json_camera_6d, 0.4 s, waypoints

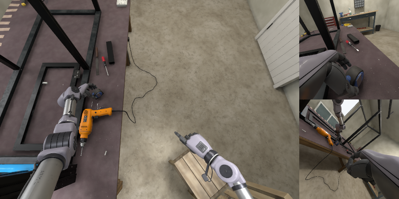R 188 208 690, -14 -3 99, -71 -70 -12, 0, tips 33 78 95, 26 110 122, 5 40 64, -11 38 58, -27 36 54. L -386 -50 941, 41 25 88, 20 91 -35, 62, tips 15 -8 125, 24 -86 125, 5 -85 125, -14 -85 122, -35 -82 111. Base. Camera 908, 0 -36 -93
{"right": {"position": [0.188, 0.208, 0.690], "rotation": [-0.695, 0.715, -0.074, -0.705, -0.698, -0.122], "gripper": 0.000, "thumb": [0.033, 0.078, 0.095], "index": [0.026, 0.110, 0.122], "middle": [0.005, 0.040, 0.064], "ring": [-0.011, 0.038, 0.058], "little": [-0.027, 0.036, 0.054]}, "left": {"position": [-0.386, -0.050, 0.941], "rotation": [0.888, -0.322, -0.329, 0.202, 0.914, -0.351], "gripper": 0.062, "thumb": [0.015, -0.008, 0.125], "index": [0.024, -0.086, 0.125], "middle": [0.005, -0.085, 0.125], "ring": [-0.014, -0.085, 0.122], "little": [-0.035, -0.082, 0.111]}, "base": [0.000, 0.000, 0.000]}

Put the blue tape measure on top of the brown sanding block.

{"right": {"position": [0.188, 0.208, 0.690], "rotation": [-0.695, 0.715, -0.075, -0.705, -0.698, -0.122], "gripper": 0.000, "thumb": [0.034, 0.079, 0.095], "index": [0.026, 0.110, 0.121], "middle": [0.005, 0.040, 0.063], "ring": [-0.011, 0.038, 0.058], "little": [-0.027, 0.036, 0.054]}, "left": {"position": [-0.381, -0.044, 0.940], "rotation": [0.718, -0.668, -0.195, 0.610, 0.739, -0.284], "gripper": 0.062, "thumb": [0.015, -0.008, 0.125], "index": [0.024, -0.085, 0.125], "middle": [0.005, -0.086, 0.125], "ring": [-0.015, -0.085, 0.122], "little": [-0.036, -0.087, 0.109]}, "base": [0.000, 0.000, 0.000]}
